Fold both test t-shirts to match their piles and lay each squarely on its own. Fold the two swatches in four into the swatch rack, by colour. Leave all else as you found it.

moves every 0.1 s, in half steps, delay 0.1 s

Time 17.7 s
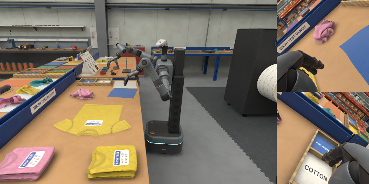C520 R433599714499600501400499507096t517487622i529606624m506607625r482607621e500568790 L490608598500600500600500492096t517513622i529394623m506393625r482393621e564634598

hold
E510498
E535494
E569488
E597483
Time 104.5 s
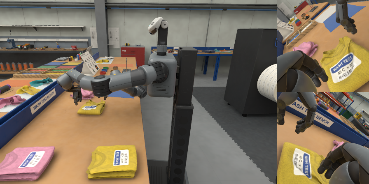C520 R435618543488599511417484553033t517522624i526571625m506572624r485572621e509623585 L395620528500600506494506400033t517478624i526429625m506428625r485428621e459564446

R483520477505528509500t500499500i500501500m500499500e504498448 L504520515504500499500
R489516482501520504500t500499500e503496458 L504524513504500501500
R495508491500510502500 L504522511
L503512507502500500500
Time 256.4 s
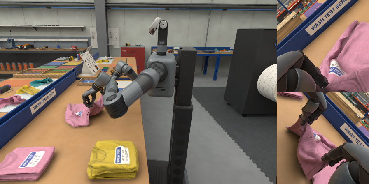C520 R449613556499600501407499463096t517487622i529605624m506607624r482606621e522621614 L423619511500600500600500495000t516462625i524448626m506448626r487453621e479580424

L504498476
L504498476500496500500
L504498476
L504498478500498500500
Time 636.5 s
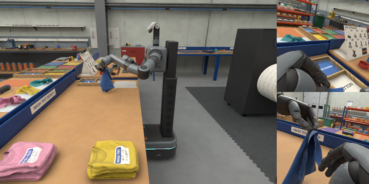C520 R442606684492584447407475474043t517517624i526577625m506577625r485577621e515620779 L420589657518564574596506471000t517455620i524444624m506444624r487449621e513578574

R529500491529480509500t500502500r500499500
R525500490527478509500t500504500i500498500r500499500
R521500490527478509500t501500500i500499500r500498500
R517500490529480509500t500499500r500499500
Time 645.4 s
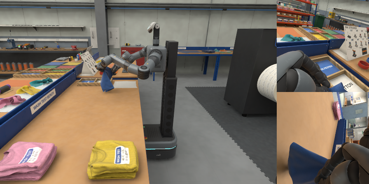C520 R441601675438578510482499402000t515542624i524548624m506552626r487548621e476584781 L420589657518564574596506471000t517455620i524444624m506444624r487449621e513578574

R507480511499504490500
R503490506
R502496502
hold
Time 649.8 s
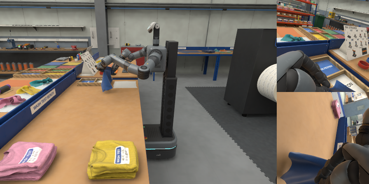C520 R442597677443581512480500402000t515542624i524548624m506552626r487549622e475582782 L420589657518564574596506471000t517455620i524444624m506444624r487449621e513578574

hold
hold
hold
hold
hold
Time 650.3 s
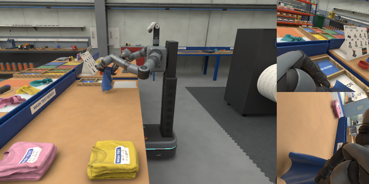C520 R442597677443581512480500402000t515542624i524548624m506552626r487549622e475582782 L420589657518564574596506471000t517455620i524444624m506444624r487449621e513578574

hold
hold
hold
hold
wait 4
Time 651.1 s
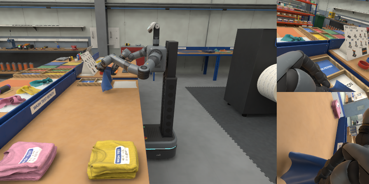C520 R442597677443581512480500402000t515542624i524548624m506552626r487549622e475582782 L420589657518564574596506471000t517455620i524444624m506444624r487449621e513578574

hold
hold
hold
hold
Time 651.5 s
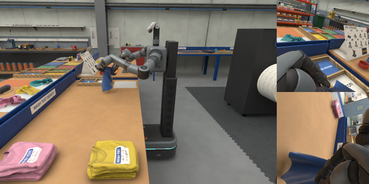C520 R442597677443581512480500402000t515542624i524548624m506552626r487549622e475582782 L420589657518564574596506471000t517455620i524444624m506444624r487449621e513578574

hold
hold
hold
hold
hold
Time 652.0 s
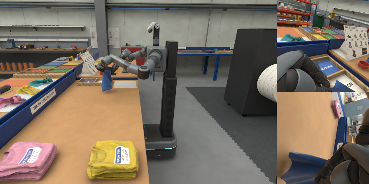C520 R442597677443581512480500402000t515542624i524548624m506552626r487549622e475582782 L420589657518564574596506471000t517455620i524444624m506444624r487449621e513578574

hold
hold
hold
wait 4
Lt504478489i499517492
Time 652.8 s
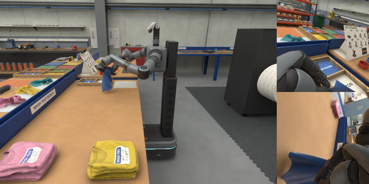C520 R442597677443581512480500402000t515542624i524548624m506552626r487549622e475582782 L420589657518564574596506471000t517455620i524444624m506444624r487449621e513578574

Lt503488495i499511496m500504498r500498500
Lt501503501i500502499m500499500r499494500
Lt500510503i500497501m500497501r499493500
Lt500511503
Lt500508502i500496501
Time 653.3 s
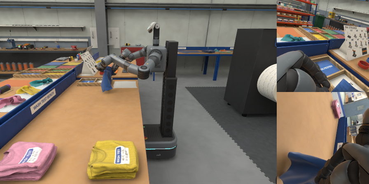C520 R442597677443581512480500402000t515542624i524548624m506552626r487548621e475582782 L420589657518564574596506471000t517458622i524445624m506443624r487444621e513578574

R498498500 Lt500506501i500496500m500496500r500496500
Lt500508500i501492500m500492500r499492500
R500496500 L500498500t500503500i500497500m500497500r500497500
R502496500500502500500 L500498498t500506500i501494500m500494500r499494500
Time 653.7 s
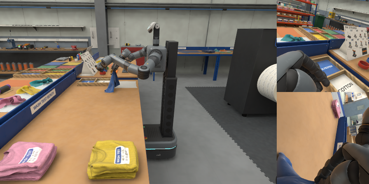C520 R442597677443581512480500402000t515542624i524548624m506552626r487548621e475582781 L420589657518564574596506471014t517468624i525438625m506438625r486438621e513578574

R500494500498504498500e496492500 L501496494t500503500i500498500m500498500r500497500
R498492502495506491500 L502492484t500508500i501492500m500492500r499492500
R498486504493510485500 L503488474t500502500i500498500m500498500r500498500
R500480504494512483500 L504484464t500507500i501493500m500494500r499494500
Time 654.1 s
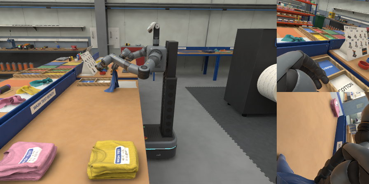C520 R442596677445583512477499403000t515542624i524548624m506552626r487548621e475581781 L420588656518564574596506471025t517474624i525433625m506432625r486432621e513577573

R500474504491512485500 L502482458t500502500i500498500m500498500r500498500
R498472504491512485500 L504484456t500506500i501494500m500494500r499494500
R496470504490514483500 L506490460
R496468504486516481500 L505498466502498500500i500497500r500497500
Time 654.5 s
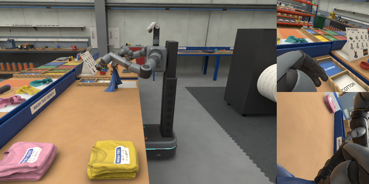C520 R442591678457590511468496405000t515542624i524548624m506551626r487548621e474580780 L421585647518564574596506471035t517479624i526427625m506427625r485427621e517575572

R494466503482516480500 L505504470504498502500
R492464503482516480500 L505506470504498502500
R492462503480516478500 L505508470504496502500
R490458503480516478500 L505512470506496503500
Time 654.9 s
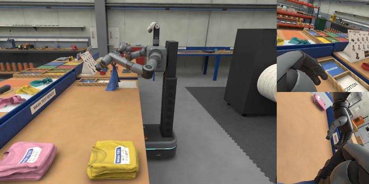C520 R441584679472596504456491410000t515542624i524548624m506552626r487548621e473579779 L422585640516563576596508473041t517482624i526424625m506424625r485424621e521576570

R488456503480516478500t507534483 L505514472506498503500
R486456503480516480500 L505514472504498502500
R483454504480518478500 L507516475504496502500e520502496
R483454504482518478500 L506514478504496502500
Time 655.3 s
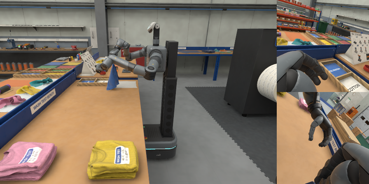C520 R439575679487599492444486418000t514543623i524548624m506553627r487548621e473579778 L423588634513560579596511476041t517482624i526424625m506424625r485424621e525578570

R486462503482516478500t508532483i499482491 L506514480504496502500
R484462502480516480500 L504516482506498503500
R487464505480516480500 L505514486506498503500
R490462503478516482500 L507510491504496502500
